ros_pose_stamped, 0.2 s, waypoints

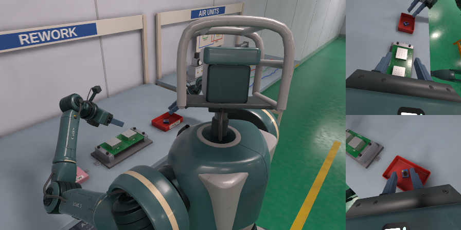R 529 -361 80, 52 51 -68, 71 -70 1, 35. L 532 -38 151, 3 -77 -64, -100 -4 0, 61. Base. Camera -220 422 655, 60 -64 -49, -72 -69 1
right_pose: {position: {x: 0.5290, y: -0.3606, z: 0.0804}, orientation: {x: -0.846, y: -0.354, z: -0.369, w: 0.149}}
right_gripper: {position: 0.0347}
left_pose: {position: {x: 0.5324, y: -0.0377, z: 0.1510}, orientation: {x: 0.653, y: -0.628, z: 0.305, w: 0.294}}
left_gripper: {position: 0.0607}
base: {forward: 0.0000, left: 0.0000, turn_left: 0.000}

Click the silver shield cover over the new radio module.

right_pose: {position: {x: 0.5109, y: -0.3790, z: 0.1084}, orientation: {x: -0.846, y: -0.355, z: -0.368, w: 0.149}}
left_pose: {position: {x: 0.5323, y: -0.0377, z: 0.1513}, orientation: {x: 0.653, y: -0.628, z: 0.305, w: 0.294}}
base: {forward: -0.0002, left: 0.0001, turn_left: 0.000}
